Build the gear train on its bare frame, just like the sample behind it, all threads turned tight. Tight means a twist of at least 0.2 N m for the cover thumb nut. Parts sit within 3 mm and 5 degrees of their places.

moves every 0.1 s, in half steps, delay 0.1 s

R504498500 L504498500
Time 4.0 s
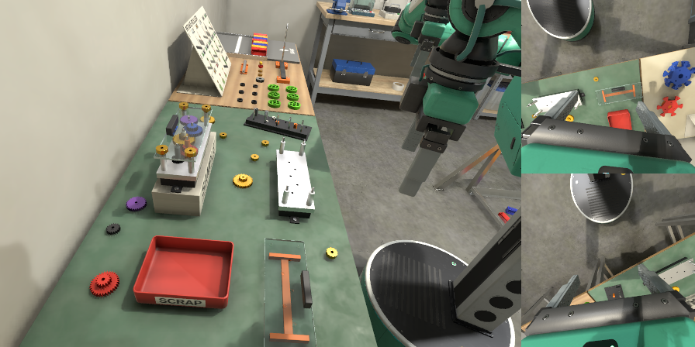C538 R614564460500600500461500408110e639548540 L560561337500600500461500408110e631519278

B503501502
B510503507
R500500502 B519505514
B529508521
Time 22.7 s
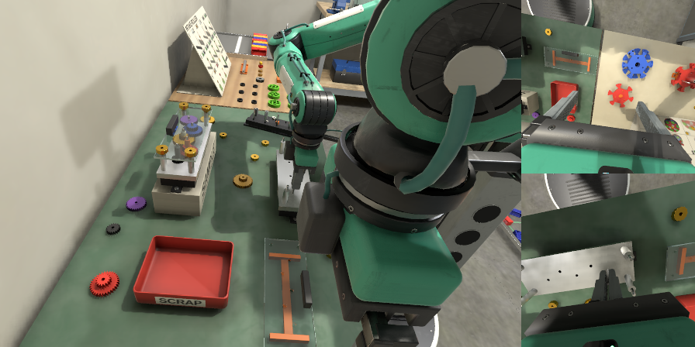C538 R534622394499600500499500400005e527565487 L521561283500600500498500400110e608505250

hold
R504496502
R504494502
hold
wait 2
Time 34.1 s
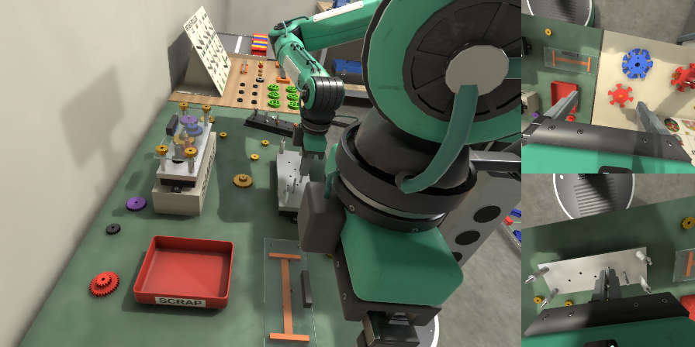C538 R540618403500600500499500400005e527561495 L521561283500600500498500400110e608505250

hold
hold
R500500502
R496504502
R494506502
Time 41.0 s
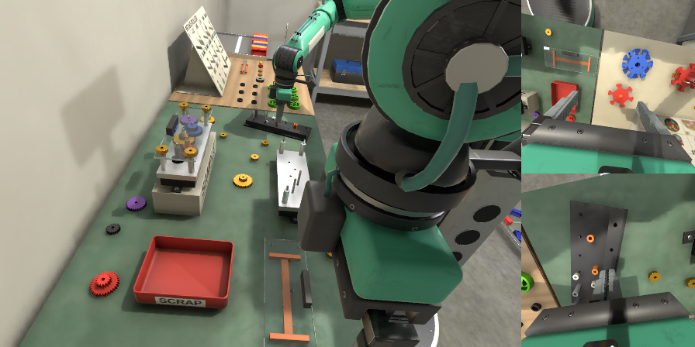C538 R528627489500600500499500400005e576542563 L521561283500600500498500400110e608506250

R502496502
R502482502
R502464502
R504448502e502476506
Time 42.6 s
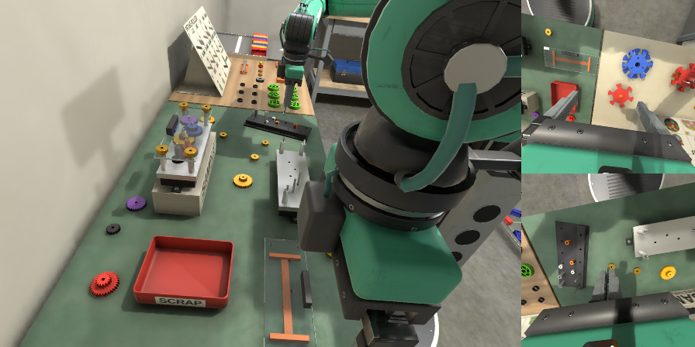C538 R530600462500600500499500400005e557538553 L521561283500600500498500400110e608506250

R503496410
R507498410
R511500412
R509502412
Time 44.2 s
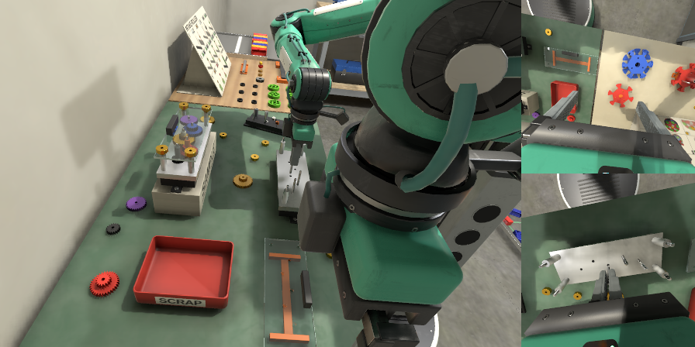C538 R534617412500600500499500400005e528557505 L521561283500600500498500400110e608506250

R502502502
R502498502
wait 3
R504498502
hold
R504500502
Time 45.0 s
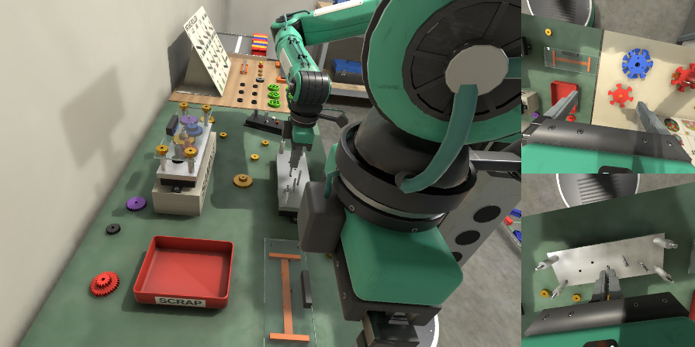C538 R534619412500600500499500400005e528558505 L521561283500600500498500400110e608506250

R502504502e498496498
R502508502
R502508502
R502508502
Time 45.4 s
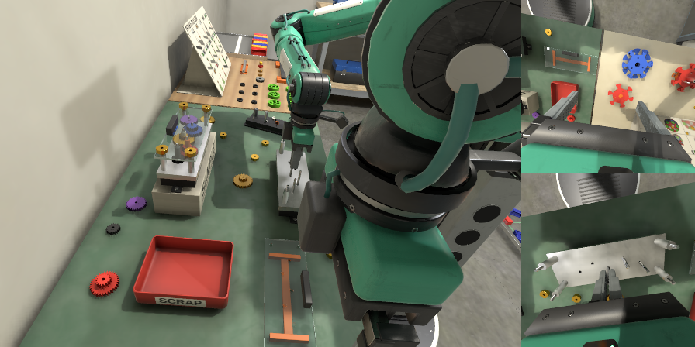C538 R534619412500600500499500400005e528557504 L521561283500600500498500400110e608506250

R500508502
R502508500
R502508500
R502508500
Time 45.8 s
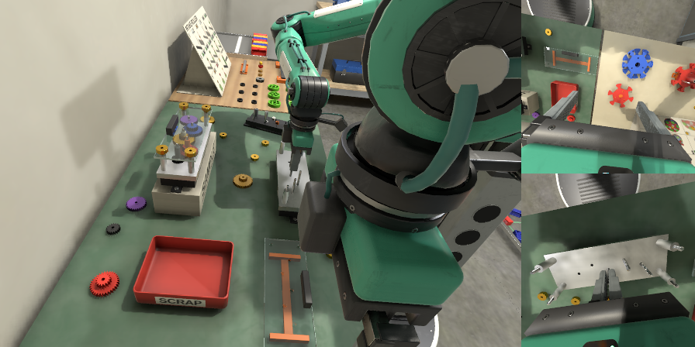C538 R534622412500600500499500400005e528558504 L521561283500600500498500400110e608506250

hold
hold
R500502502500500500515
hold
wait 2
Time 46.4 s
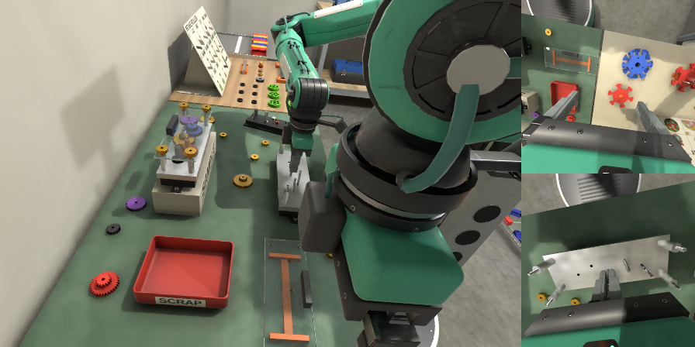C538 R534622412500600501500501400005e529559504 L521561283500600500498500400110e608506250

hold
hold
hold
hold
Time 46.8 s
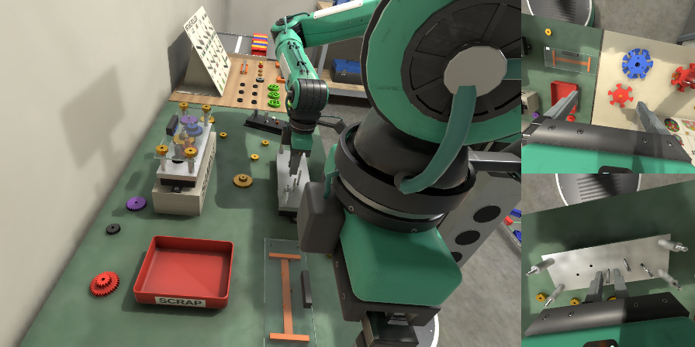C538 R534623412500600501499501400020e529559504 L521561283500600500498500400110e608506250

hold
hold
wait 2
R504484502
R504466502
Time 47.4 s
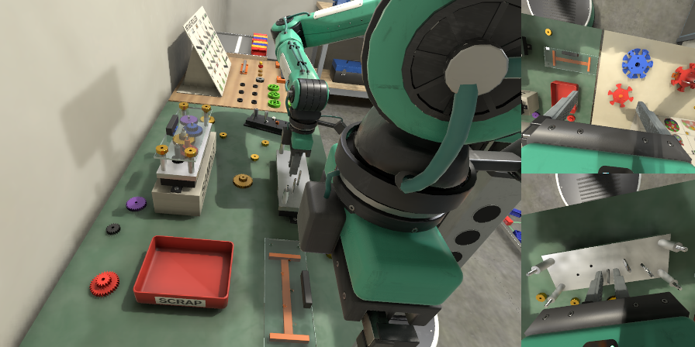C538 R534623412500600501499501400020e529559504 L521561283500600500498500400110e608506250

R502448502
R498440506
R495446526
R493458550e507466548
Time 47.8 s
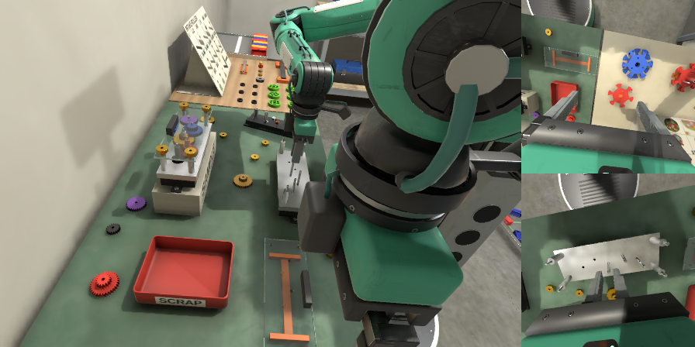C538 R534612413500600500500500400020e527555505 L521561283500600500498500400110e608506250

R488478572e522472571
R483494587498500500504e534478583
R483502593
R483500593
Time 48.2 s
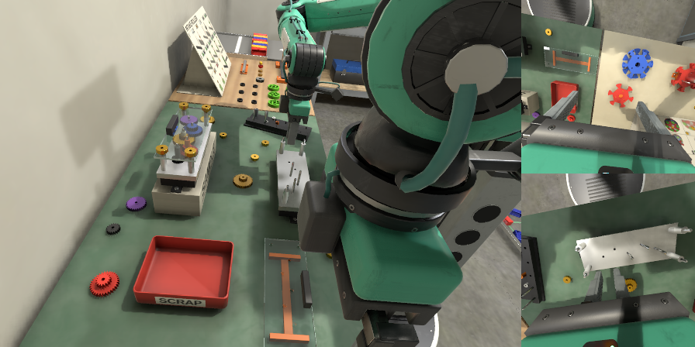C538 R530608428500600500499500400024e531549519 L521561283500600500498500400110e608505250

R485498590502500500497
R485500592
R487500594
R487498594e560472570
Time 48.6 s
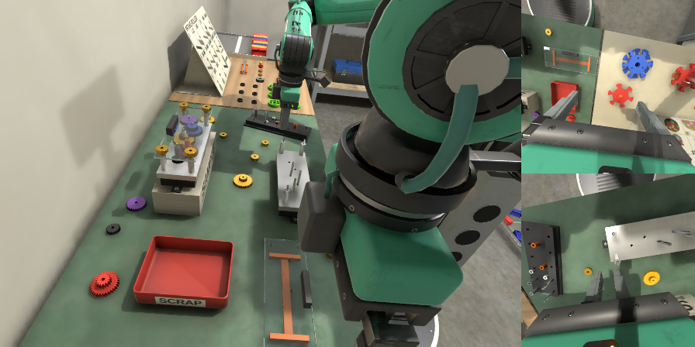C538 R526608448500600500500500400021e542545537 L521561283500600500498500400110e608506250

R487498594e562470566
R487496594e564474562
R487496594e566476556
R487494594500502500504e565476550
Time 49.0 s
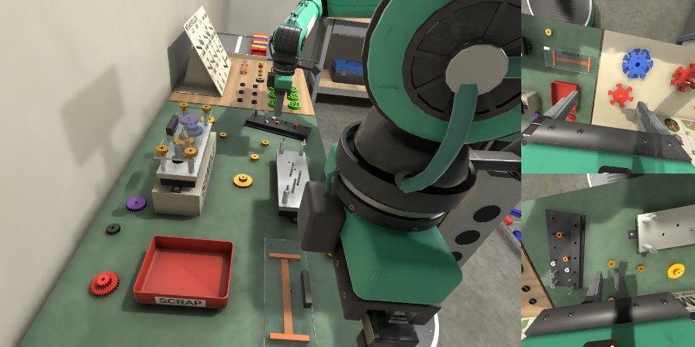C538 R523608468500600500500500400021e556540551 L521561283500600500498500400110e608506250

R485498592e561478542
R483504591500500500500e557484536
R484516576500500500497e545490525
R490534558
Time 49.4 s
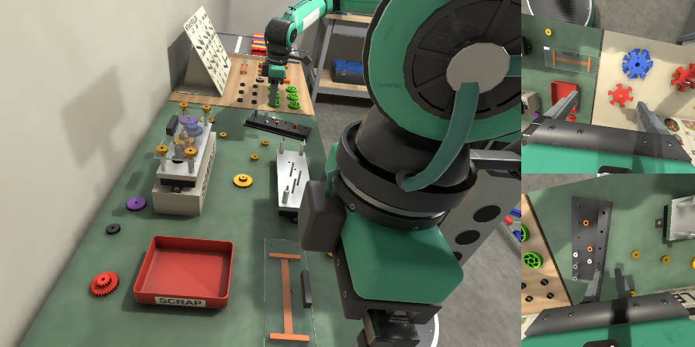C538 R519608487500600500499500400024e569535561 L521561283500600500498500400110e608506250

R495552534
R498562512
R500560502
R502550502
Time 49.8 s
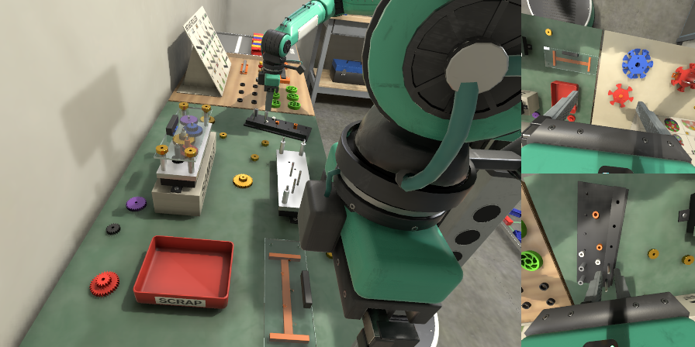C538 R518620493501600500499500400022e573537563 L521561283500600500498500400110e608506250

R502538502
R502526502
R502514502
hold
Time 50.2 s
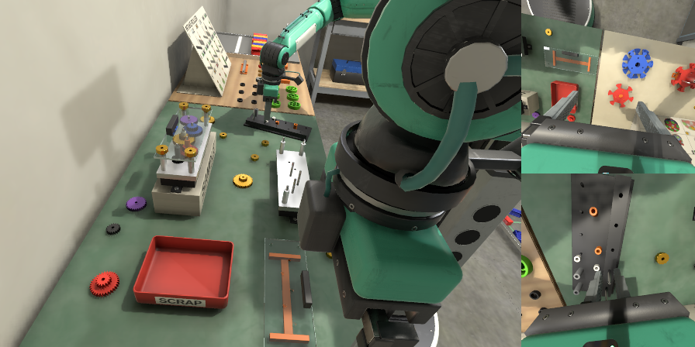C538 R518627493500600500499500400022e572541562 L521561283500600500498500400110e608506250

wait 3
R500498500
R500498498
hold
hold
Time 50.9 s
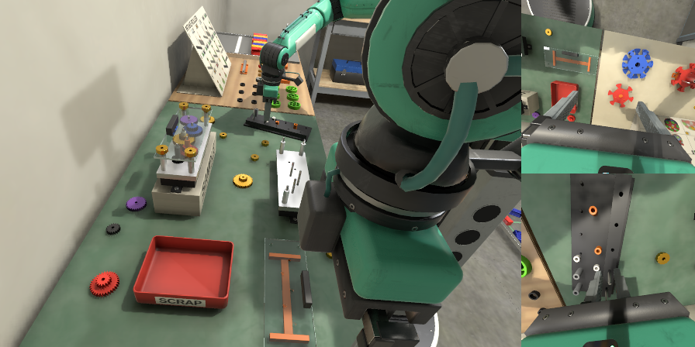C538 R518628493500600500499500400022e572541561 L521561283500600500498500400110e608506250

hold
R502498502500500500478
hold
hold
hold
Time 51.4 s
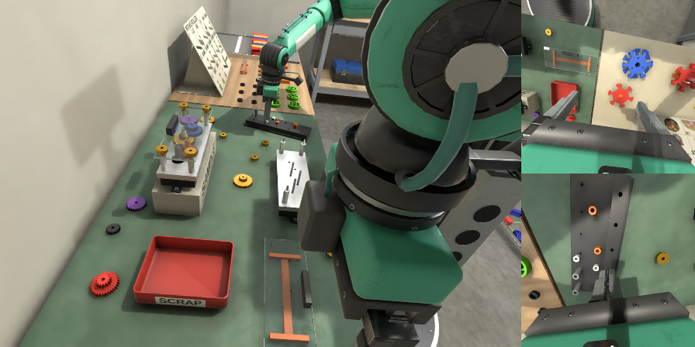C538 R518627493500600500499500400005e572541561 L521561283500600500498500400110e608506250

hold
hold
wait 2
R502496500
R502494500
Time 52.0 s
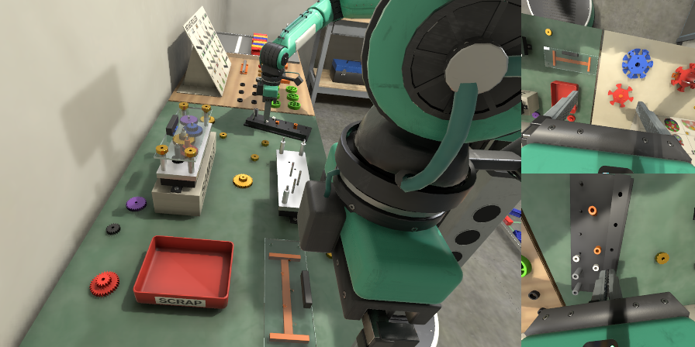C538 R518627493500600500499500400005e572541561 L521561283500600500498500400110e608506250

R502490500
R502486502
R500484502
R500482500
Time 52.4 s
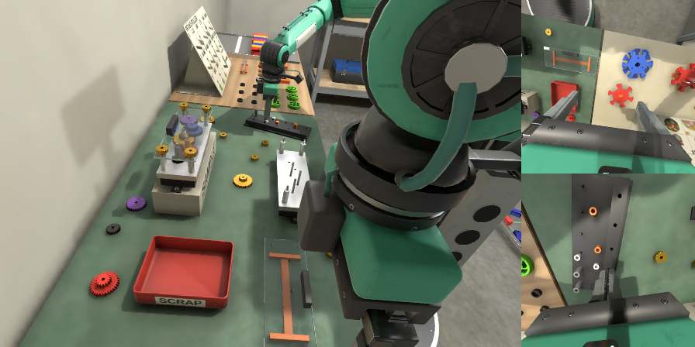C538 R517625493500600500499500400005e572540562 L521561283500600500498500400110e608506250

R502478500
R502474500
R502470500
R502464500e498482504
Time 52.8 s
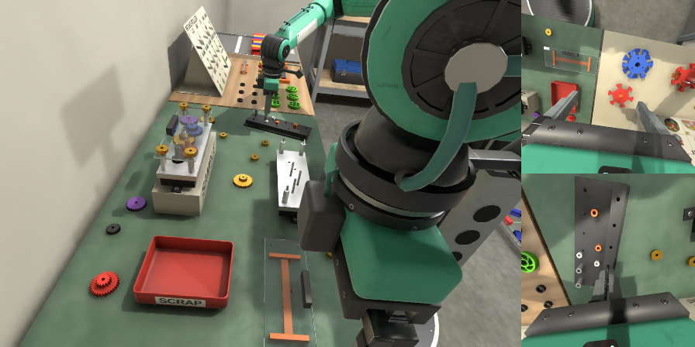C538 R517621493500600500499500400005e573539562 L521561283500600500498500400110e608506250

R500450502
R498438502
R502430496
R508430484
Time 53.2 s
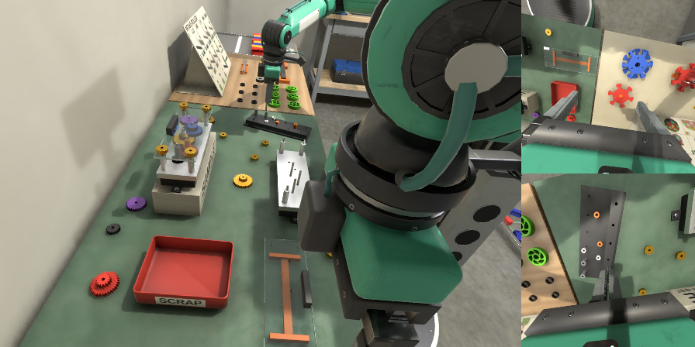C538 R517610493500600500499500400005e574535563 L521561283500600500498500400110e608506250

R513446462
R518466439
R524484423
R526496415e439510464
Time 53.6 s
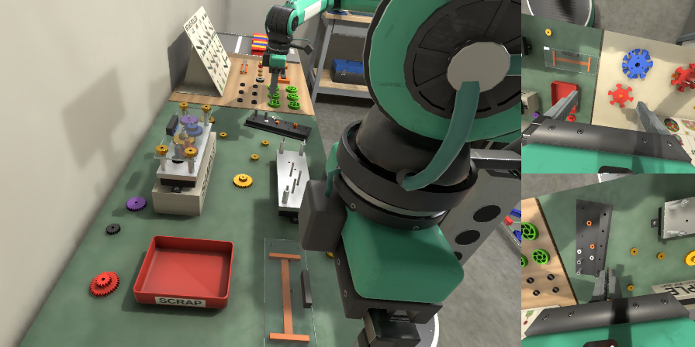C538 R520600483500600500499500400005e570533562 L521561283500600500498500400110e608506250

R527498411e435510458
R527496411
R529498413
R530502415
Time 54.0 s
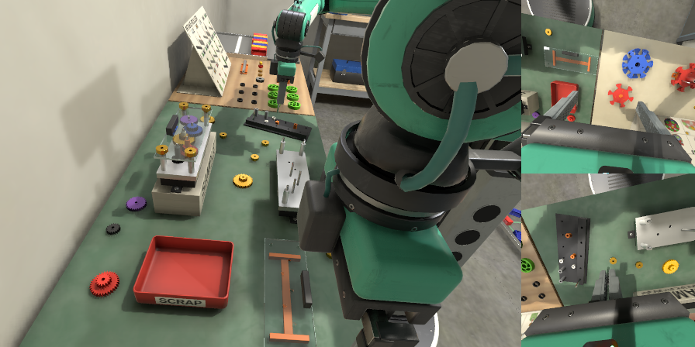C538 R525599464500600500499500400005e557535553 L521561283500600500498500400110e608505250

R528500415
R526498415e436516432
R525496413e436514426
R523496413e440516420
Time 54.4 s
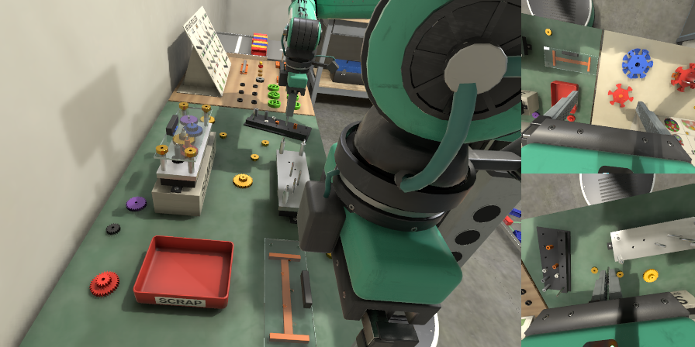C538 R531599446500600501499501400005e543540540 L521561283500600500498500400110e608506250

R523498411e443520414
R523502411e449520411
R522516423e462524421
R518530441
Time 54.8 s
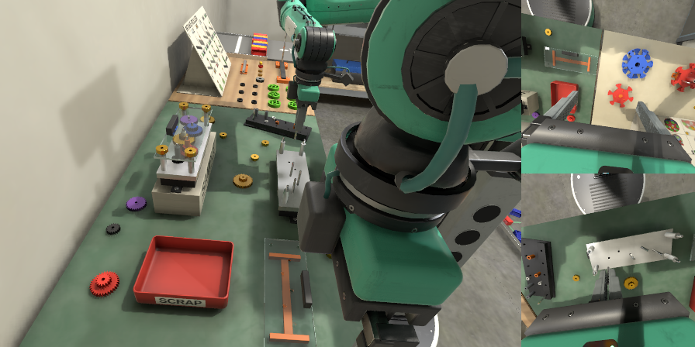C538 R536600426500600500499501400005e531544521 L521561283500600500498500400110e608505250

R513548466
R506556486
R502554498
R502546502
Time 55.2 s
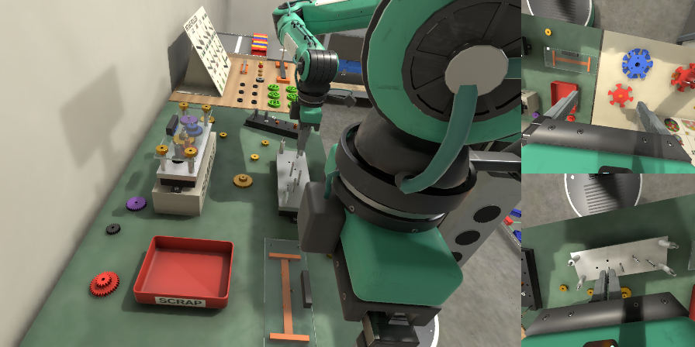C538 R538610420501600500499500400005e529551512 L521561283500600500498500400110e608505250

R504536502
R504526500
R502514500
R502504502
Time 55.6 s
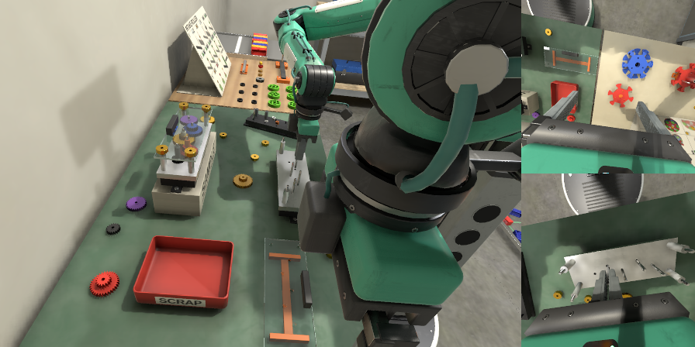C538 R538618419500600500499500400005e530555512 L521561283500600500498500400110e608506250

hold
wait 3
R502500504
R504502508
R504502508
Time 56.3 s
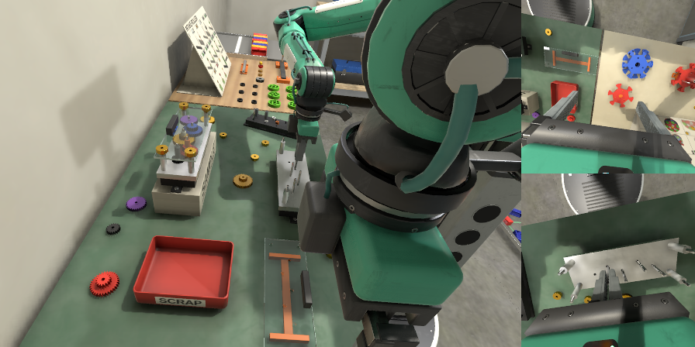C538 R538618420500600500499500400005e531556512 L521561283500600500498500400110e608506250

hold
R502502502
R502506502
R502508500
